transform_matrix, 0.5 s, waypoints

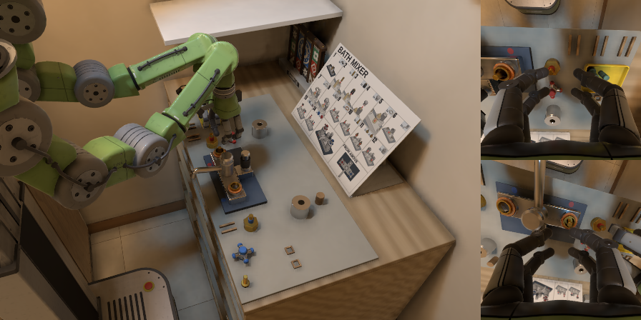R 504 110 152, 1 1 -100, -25 97 0, 25, tips 19 -20 146, 18 20 147, -18 20 146, -18 -19 146. L 486 246 108, 0 0 -100, 0 100 0, 37, tips 19 26 147, 18 -26 146, -18 -26 147, -18 26 147. Base. Camera 280 -682 896, 22 66 -72, 95 -32 0
right matrix: -0.968 -0.249 0.006 0.504 -0.249 0.968 0.005 0.110 -0.007 0.004 -1.000 0.152; gripper: 0.025; thumb: 0.019 -0.020 0.146; index: 0.018 0.020 0.147; middle: -0.018 0.020 0.146; ring: -0.018 -0.019 0.146
left matrix: -1.000 -0.003 -0.003 0.486 -0.003 1.000 -0.001 0.246 0.003 -0.001 -1.000 0.108; gripper: 0.037; thumb: 0.019 0.026 0.147; index: 0.018 -0.026 0.146; middle: -0.018 -0.026 0.147; ring: -0.018 0.026 0.147
base: 0.000 0.000 0.000

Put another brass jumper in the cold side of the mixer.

right matrix: -0.983 -0.182 0.003 0.488 -0.182 0.983 0.001 0.005 -0.003 0.001 -1.000 0.157; thumb: 0.019 -0.021 0.146; index: 0.018 0.021 0.146; middle: -0.018 0.019 0.146
left matrix: -1.000 -0.003 -0.003 0.487 -0.003 1.000 -0.003 0.223 0.003 -0.003 -1.000 0.082; thumb: 0.019 0.027 0.146; middle: -0.018 -0.027 0.146; ring: -0.018 0.026 0.146
